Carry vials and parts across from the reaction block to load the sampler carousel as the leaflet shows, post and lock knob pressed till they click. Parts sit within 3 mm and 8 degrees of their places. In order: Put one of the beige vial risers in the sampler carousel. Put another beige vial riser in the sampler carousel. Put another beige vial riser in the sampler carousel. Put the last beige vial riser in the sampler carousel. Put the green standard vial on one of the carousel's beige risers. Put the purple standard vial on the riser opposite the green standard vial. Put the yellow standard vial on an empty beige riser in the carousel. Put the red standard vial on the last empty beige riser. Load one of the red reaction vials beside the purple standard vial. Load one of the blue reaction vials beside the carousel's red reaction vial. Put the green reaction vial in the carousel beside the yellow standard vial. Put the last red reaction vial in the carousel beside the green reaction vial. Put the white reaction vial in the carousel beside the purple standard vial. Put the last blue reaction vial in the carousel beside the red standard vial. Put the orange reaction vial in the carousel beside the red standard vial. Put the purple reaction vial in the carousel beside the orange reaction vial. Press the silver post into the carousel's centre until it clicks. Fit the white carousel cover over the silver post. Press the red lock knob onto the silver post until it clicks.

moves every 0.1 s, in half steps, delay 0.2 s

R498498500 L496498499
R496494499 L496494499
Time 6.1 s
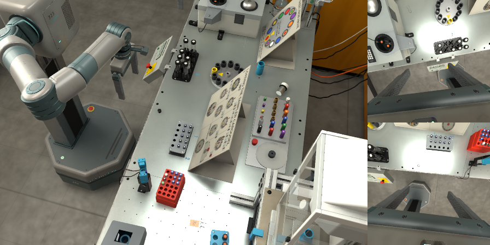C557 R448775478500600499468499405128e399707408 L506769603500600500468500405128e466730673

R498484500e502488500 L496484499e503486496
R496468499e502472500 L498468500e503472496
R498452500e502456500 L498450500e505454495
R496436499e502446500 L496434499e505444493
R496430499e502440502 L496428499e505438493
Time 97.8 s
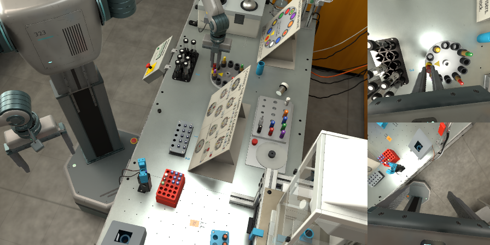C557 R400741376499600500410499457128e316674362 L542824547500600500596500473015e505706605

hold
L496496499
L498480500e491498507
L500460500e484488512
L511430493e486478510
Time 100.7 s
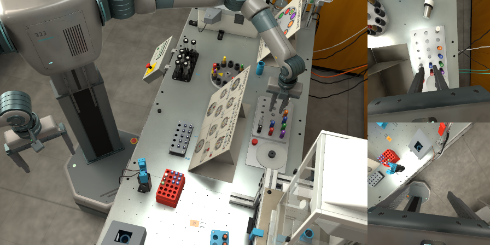C557 R400741376499600500410499457128e316673362 L600806466499600501596501473029e553707528

hold
hold
hold
hold
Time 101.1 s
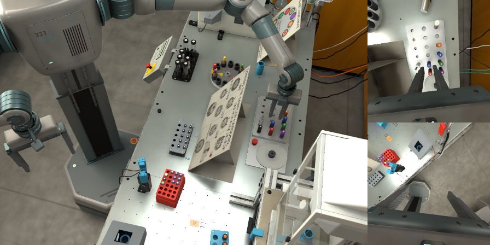C557 R400741377499600500410499457128e316673362 L601812463499600500596501473029e553709525

hold
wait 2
L496494501
L496494501
hold
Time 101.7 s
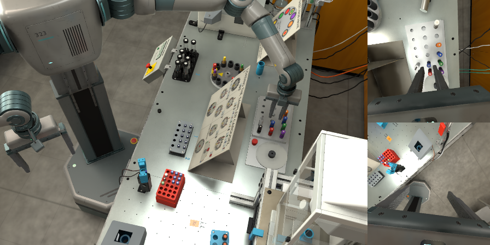C557 R400741376499600500410499457128e316673362 L601813463500600500596500473029e553709525

hold
hold
L498510502
L498524500
L498542500
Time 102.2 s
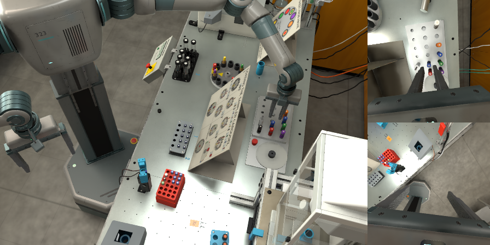C557 R400741376499600500410499457128e316673362 L601812463500600500596500473029e553709525

L498552498
L496554499
L496548499
L496536501
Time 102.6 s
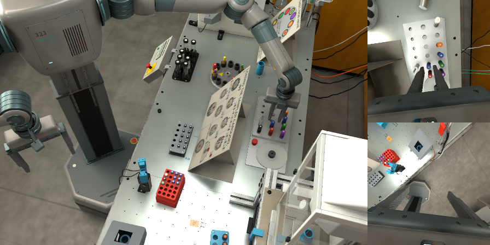C557 R400741376499600500410499457128e316673362 L601818463500600500596500473029e553711522

L496526501
hold
hold
hold
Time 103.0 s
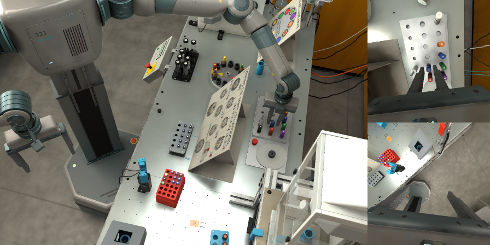C557 R400741376499600500410499457128e316673362 L601825462500600500596500473029e553715520

L498498502500500500471
hold
hold
hold
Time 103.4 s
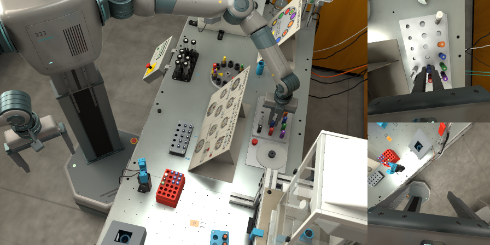C557 R400741376499600500410499457128e316673362 L601826463500600500596500473015e553715519

L496496501
L496482501
L496466501
L495440503
L494418503
L495392503
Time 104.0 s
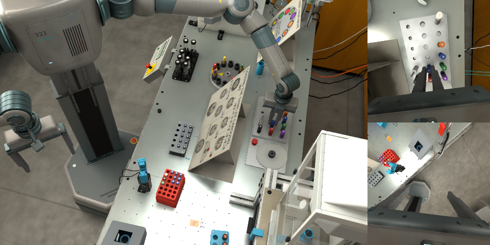C557 R401741376499600500410499457128e316673362 L601824463500600500596500473015e553714520

L497372510e501452536
L497368524
L492372543
L486392575
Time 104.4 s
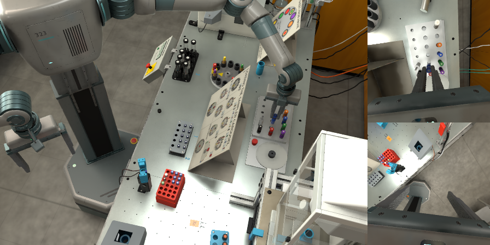C557 R400741376499600500410499457128e316673362 L600810463500600500596500473015e553709526

L480410604
L471432625
L461450638
L451464641
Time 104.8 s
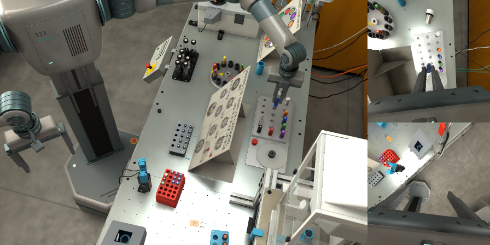C557 R400741376499600500410499457128e316673362 L599792472500600500596500473015e551703540

L441474639
L432480640e430512632
L426486641e424516629
L419490638e414520628
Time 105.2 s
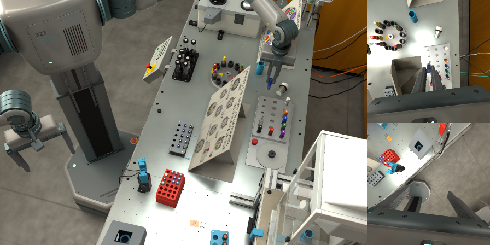C557 R400741377499600500410499457128e316674362 L593786493500600500596500473015e544703561

L409496633
L404502628
L400510624e399506607
L399516617e396508599
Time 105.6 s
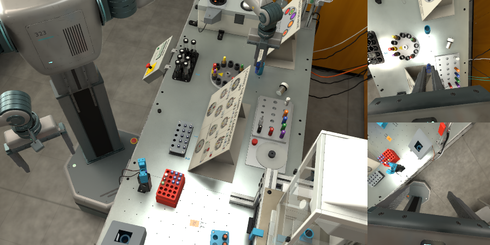C557 R400741376499600500410499457128e316673362 L582784514500600500596500473015e531705582

L398520611e390506594
L395528605e392506582
L393536601e389506576
L398550595
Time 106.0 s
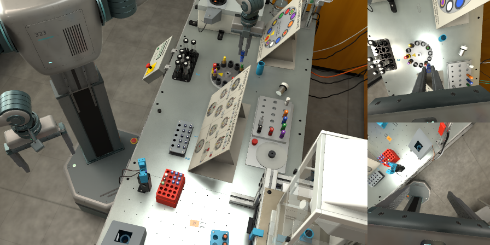C557 R400741376499600500410499457128e316674362 L567787533500600500596500473015e514707599

L406560586
L426568569e424510540
L447568549e448516525
L468558528e472520512
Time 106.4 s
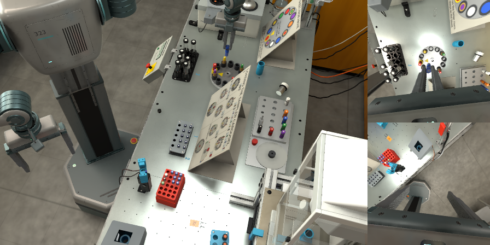C557 R400741377499600500410499457128e316673362 L552794548500600500596500473015e498707610

L484542516
hold
hold
hold
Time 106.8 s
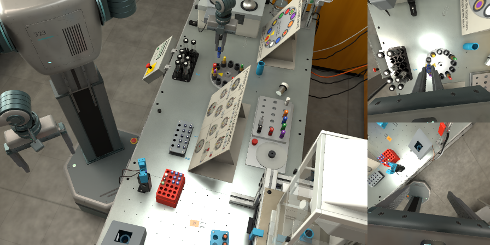C557 R400741376499600500410499457128e317674362 L546803553500600500596500473015e491710613

hold
hold
hold
hold
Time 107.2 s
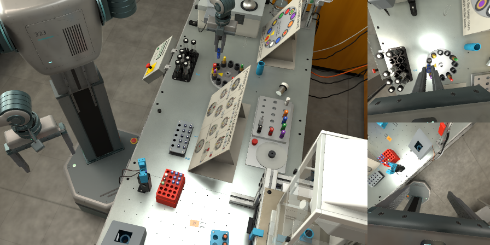C557 R400741376499600500410499457128e316674362 L546805554500600500596501473015e491710613

hold
L498500500
hold
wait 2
L500514502
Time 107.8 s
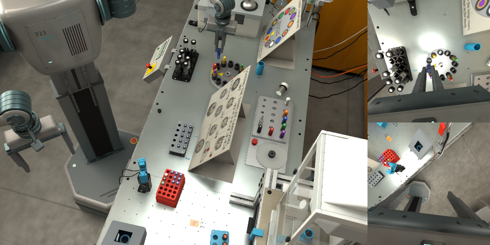C557 R400741376499600500410499457128e317674362 L546805554499600500596501473015e491710613

L502530502
L501548504e509524493
L503556506
L501552506
L499544504
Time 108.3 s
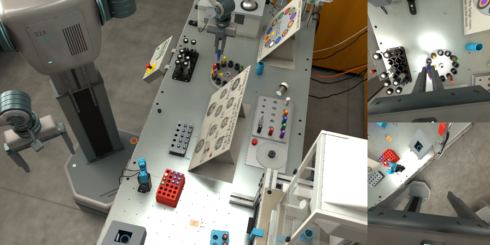C557 R400741376499600500410499457128e316674362 L546809554499600500596501473015e492711612

L500536502
L498534502
L498536502
L500542502e507524493
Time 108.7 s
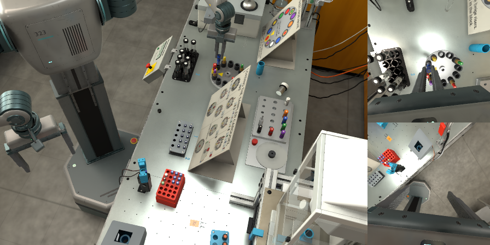C557 R400741377499600500410499457128e316674362 L547817555499600500596501473015e494715611

L500536502
L500528502
L500516502
hold
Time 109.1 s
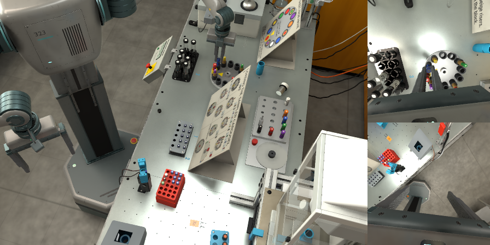C557 R400741376499600500410499457128e316674362 L547823554499600500596501473015e495718610

hold
hold
hold
L499510504498500500515
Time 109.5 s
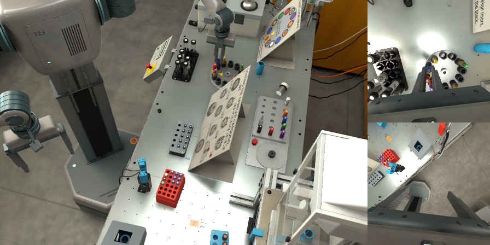C557 R400741376499600500410499457128e317674362 L547824554500600500596500473015e495718610

L499510504498500500514
hold
hold
L496486501
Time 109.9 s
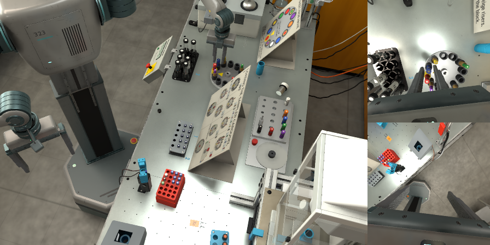C557 R400742376499600500410499457128e317674362 L547824555499600500596501473030e495719610

L494470499
L501446494e499478504
L512420485e501472504
L532404470e523468493
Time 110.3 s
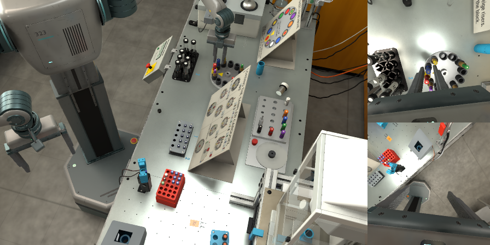C557 R400741376499600500410499457128e316674362 L547824555499600500596500473029e495718610

L553398451e550472476
L574408431e576476460
L588426417e594484444
L598442406e606492430
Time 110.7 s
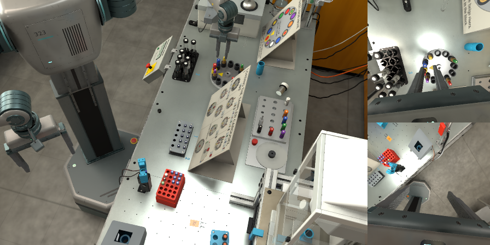C557 R400741377499600500410499457128e317674362 L551811551500600499596500473029e497714610

L603456397e612492418
L605464393e616494405
L607472394500500498500e610490400
L604476389e608486392
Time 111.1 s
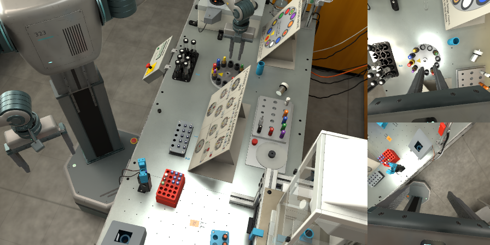C557 R401741376499600500410499457128e317674362 L563802540499600500596501473029e512712600

L599480384e605478383
L593482377e600478374
L586488374
L578496371
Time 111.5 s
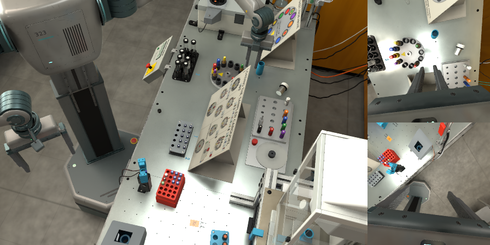C557 R401741376499600500410499457128e316674362 L580798523499600500596501473029e529710584

L570502370
L561512365
L558522358498502498500
L554532356
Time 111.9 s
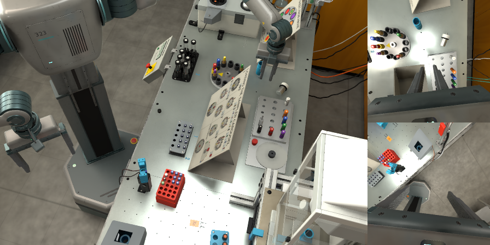C557 R400741376499600500410499457128e316674362 L595797501499600500596501473029e542705564

L554544358
L553554366e533512319
L547566379e520528323
L538572400
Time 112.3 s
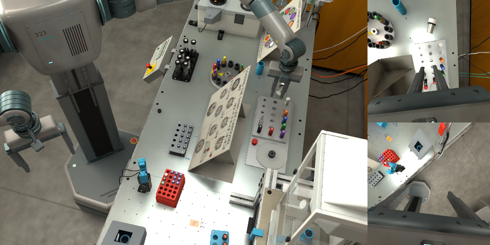C557 R400741376499600500410499457128e316673362 L604802479499600500596501472029e551703539

L526574425
L517564452
L509548475
L503528490
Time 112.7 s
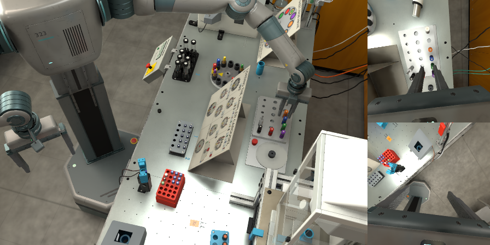C557 R401741376499600500410499457128e316673362 L611813462499600500596501472029e553708514

hold
L498504500
hold
hold
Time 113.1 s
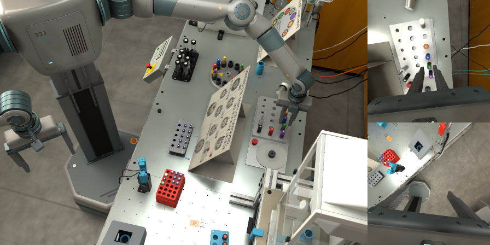C557 R400741377499600500410499457128e316673362 L612819459499600499596500472029e553712508

hold
hold
hold
hold
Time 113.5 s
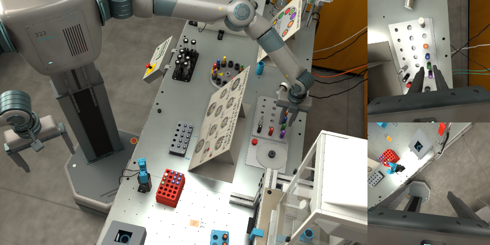C557 R400741376499600500410499457128e316673362 L612820459500600499596500472029e553713507

L495494503
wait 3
L496506501
L498518502
L500528502
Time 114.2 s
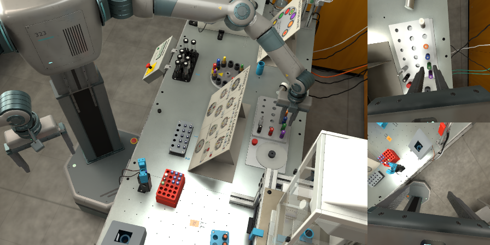C557 R400741376499600500410499457128e316673362 L612819459500600499596500472029e553713508

L502532502
L502526502
L500520502
L498510500
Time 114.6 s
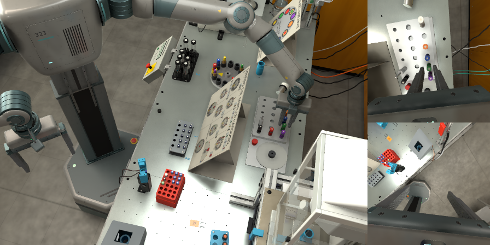C557 R400741376499600500410499457128e316673362 L612823459500600499596500472029e552715506

hold
L496500501
L496498501500500498471
hold
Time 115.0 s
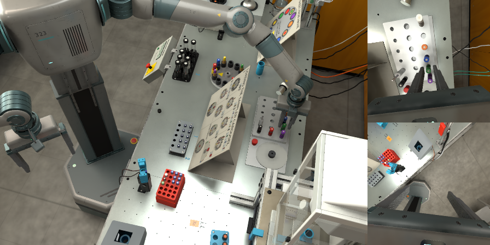C557 R400741376499600500410499457128e316673362 L613826459500600499596500472029e552718504

hold
hold
L498494502
L498480502
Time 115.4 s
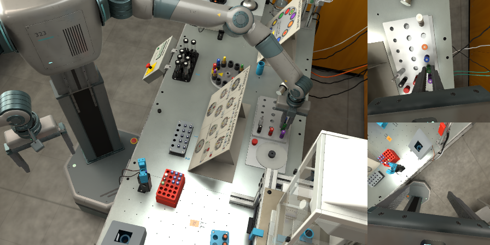C557 R400741376499600500410499457128e316673362 L613826459500600499596500472015e552718504

L497464504
L498440502
L498418502
L492392513500502500500
L484378530500504502500
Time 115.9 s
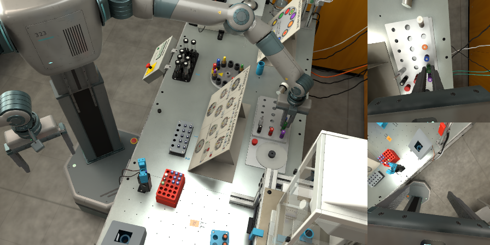C557 R400741376499600500410499457128e316673362 L613824459500600499596500472015e552715506

L467388564500510502500
L451412594500514502500
L437442619500520500500
L428466629500522500500
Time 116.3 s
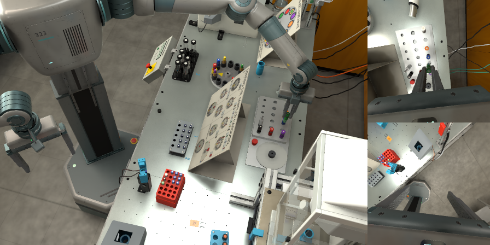C557 R400741376499600500410499457128e316673362 L612806462501600499595499470015e554705518

L425482633500524502500
L425490633500524502500
L428494631500524502500
L427496633502524500500e437528637
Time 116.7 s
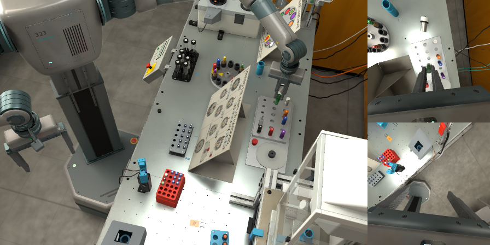C557 R400741377499600500410499457128e316673362 L604799478501600499592499461015e550702544

L429496634502524500500e429534634
L430498632500524500500e424536627
L425502633500524502500e417532622
L421504635500524502500e412528615
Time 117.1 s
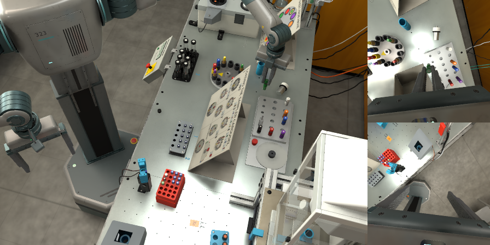C557 R400741376499600500410499457128e316674362 L592799501501600499586499449015e541706567

L423502637502524502500e404522612
L427500639502524500500e399520605
L428498642502524500500e396512599
L428500642500524500500e391510592
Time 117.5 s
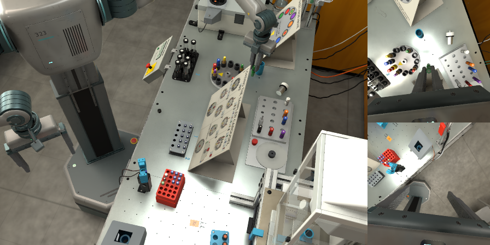C557 R400741377499600500410499457128e316674362 L581799522500600499578499438015e527711586

L430506640500524500500e392502584
L436512631500522500500e399500571
L447522608502518500500e420502552
L459528581502514500500
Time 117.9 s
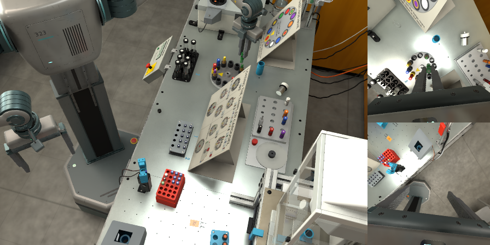C557 R400741376499600500410499457128e316674362 L571800543501600499570499428015e510713601

L473530551
L484528528
L492518513
hold
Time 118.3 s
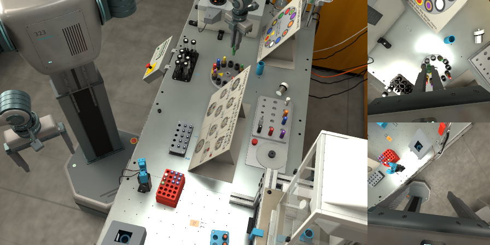C557 R400741377499600500410499457128e316674362 L564804558500600499563499422015e499713608

hold
hold
hold
hold
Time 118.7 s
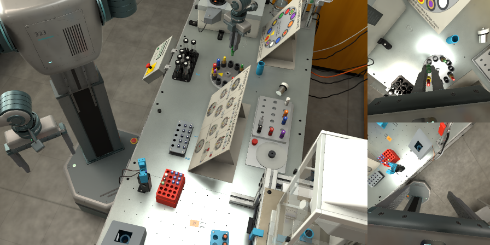C557 R401741376499600500410499457128e316674362 L564806559500600500563500422015e498713609

L498498500
L498500498
hold
hold
hold
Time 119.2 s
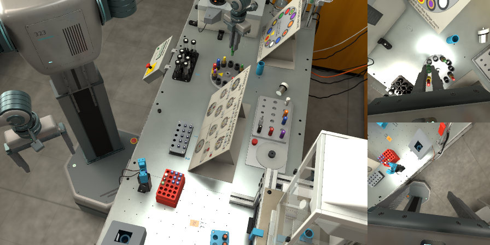C557 R400741376499600500410499457128e316674362 L563806559500600500563500422015e498713609

L498512500
L498528500e505518495
L498544498
L496552497
